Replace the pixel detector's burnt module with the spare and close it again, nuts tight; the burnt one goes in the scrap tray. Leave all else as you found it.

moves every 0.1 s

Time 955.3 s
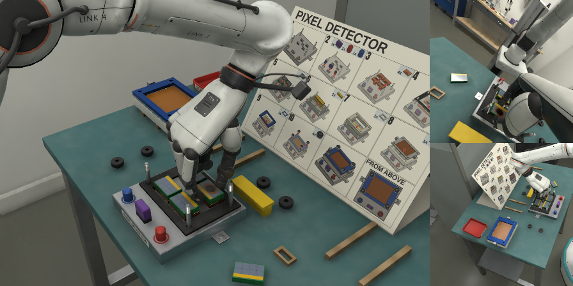C536 R496638407501600501419501441012t521542676i522590677m510562594r486558584l470558576e444540368

Rm500501496r499501497l500501497
hold
Rm500502498r499502498l500501499
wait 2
Rr500502499
R499499499
R500498499
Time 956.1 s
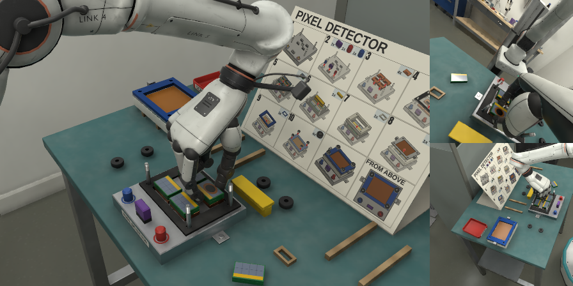C536 R496638407501600501419501441013t521542676i522590677m510564590r486561580l469559573e444540368

R500497500
R500497500
hold
R499498499
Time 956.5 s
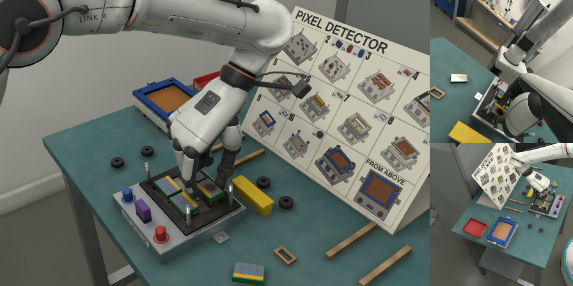C536 R496637407501600501419501441013t521543676i522590677m510564590r486561580l469559573e444540368

R499497499
R499497499
R499497499
R499497499
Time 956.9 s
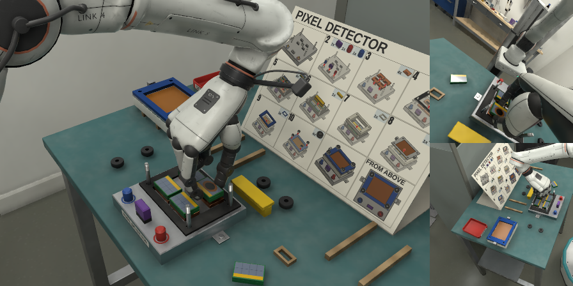C536 R496636407501600501419501441013t521543676i522590677m510564589r486561580l469559573e443540368

R500497499
R500497499
R500497499
R500497499
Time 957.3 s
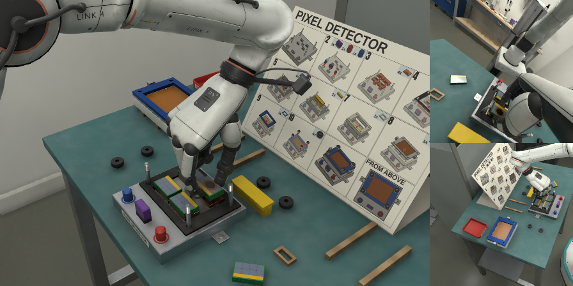C536 R496635407501600501419501441013t521543676i522590677m510564590r486561580l469559573e443540368

hold
R499497500
R499495500
R499494499
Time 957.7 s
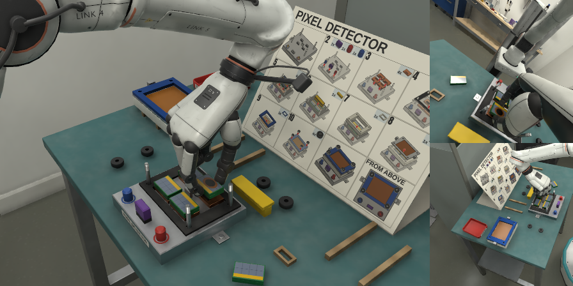C536 R496634407501600501419501441013t521543676i522590677m510564589r486561580l469559573e443540368

R499494499
R500493499
R500493499
R499493499
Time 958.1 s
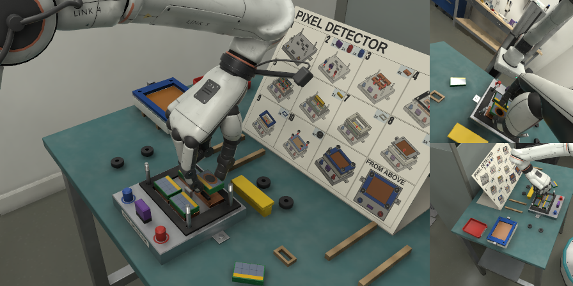C536 R496632407501600501419501441013t521543676i522590677m510564589r486561580l469559573e443539367

R499494500
R499494500
R499495500
hold
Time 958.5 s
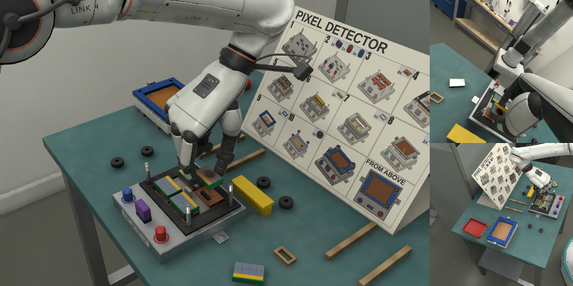C536 R495629407501600501419501441013t521543676i522590677m510564589r486561580l469559573e442539367

hold
R500500499
hold
R500498499
R499495499
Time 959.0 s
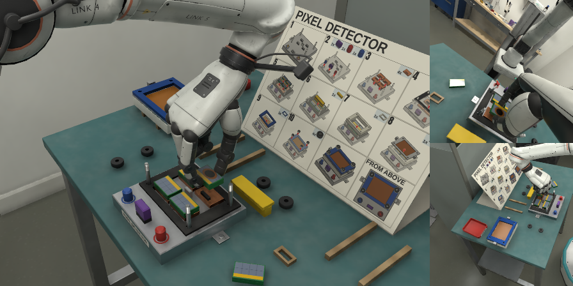C536 R496629407501600501419501441013t521543676i522590677m510564589r486561580l469559573e442539367

R499492499500500501500
R499490499
R499490499500497500500
R499489499500490500500
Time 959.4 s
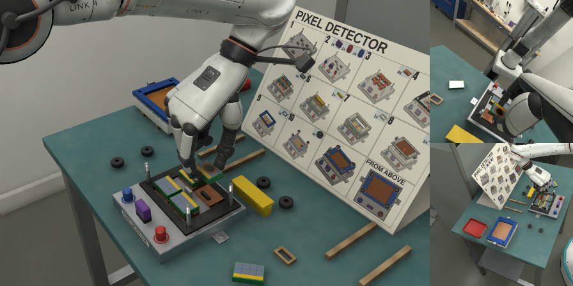C536 R496626407500600501420500440013t521543676i522590677m510564589r486561580l469559573e442538367

R500488500499484500500
R499487502499482500500
R498487504500482500500
R498488506500482499500
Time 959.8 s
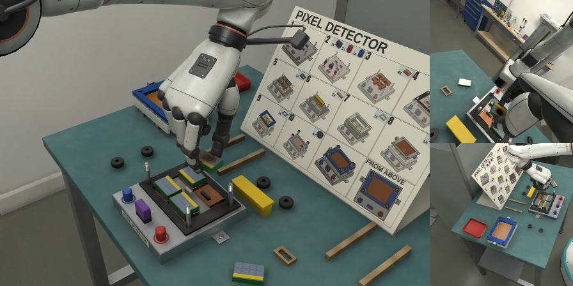C536 R495620408499600501439500421013t521543676i522590677m510564589r486561580l469559573e438537368

R497490510500482499500
R496493513499482500500
R495495514499482500500
R494497515500481500500
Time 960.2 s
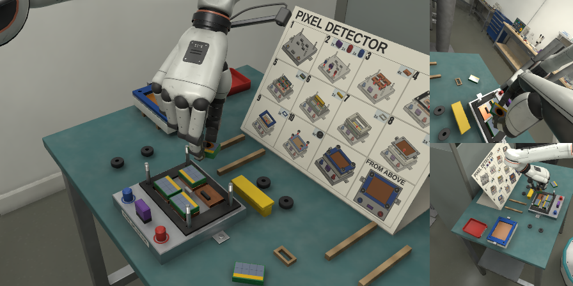C536 R494617414499600500463500407013t521543676i522590677m510564589r486561580l469559573e434536370

R494496516500482499500
R495496517500482499500
R496497519500482500500
R495498519501482500500
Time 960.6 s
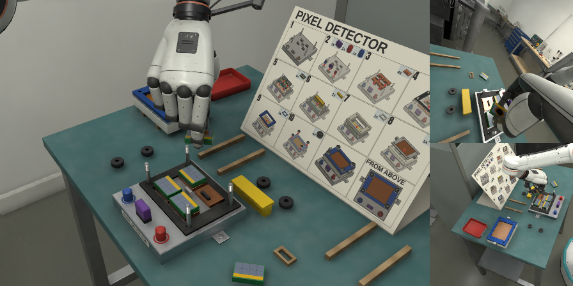C536 R492616422499600500491500400013t521543676i522590677m510564589r486561580l469559573e430536373

R495499520501482500500
R495499519501482499500
R495499520501482499500
R494498520501482500500t501517495i503483495
